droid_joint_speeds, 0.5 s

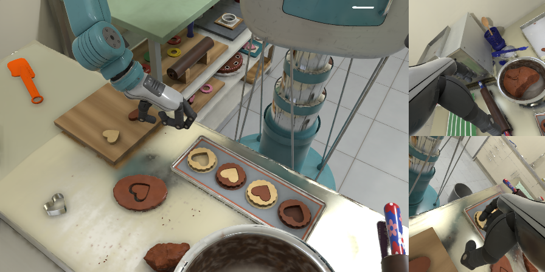R joints 38 69 -70 99 109 -46 -83, 330 -292 51, -1 3 -100, 3 100 3, 30, tips 16 16 107, 16 78 108, 6 44 74. L joints 79 9 -50 101 37 -115 59, 512 38 407, 0 0 -100, -100 0 0, 96, tips 15 12 123, 21 -106 124, 4 -106 125. Torso joints 360. Base. Camera 848 -120 640, -65 -12 -75, -21 98 3

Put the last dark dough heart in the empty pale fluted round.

[-0.16, 0.12, 0.08, -0.29, 0.27, -0.30, -0.80, 0.69, 0.000, 0.000, 0.000, 0.000, 0.000, 0.000, 0.000, 0.000, 0.000, 0.00, 0.00, 0.00, 0.00, 0.00, 0.00, 0.00, 0.00, 0.000, 0.000, 0.000, 0.000, 0.000, 0.000, 0.000, 0.000, 0.000, 0.002, 0.000, 0.000, 0.000]
